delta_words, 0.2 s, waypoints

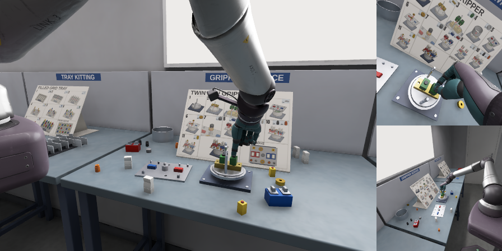R 144 218 575, -16 98 7, 34 -1 94, 0, tips 16 42 124, 17 52 125, 6 44 71, -10 40 63, -21 39 57. Base. Camera 311, 0 23 97, 100 -1 0

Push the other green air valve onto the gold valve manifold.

R left 2 down 8 tipaway 0t502522491i504481491m500500495r500500496l500500496 B500501500
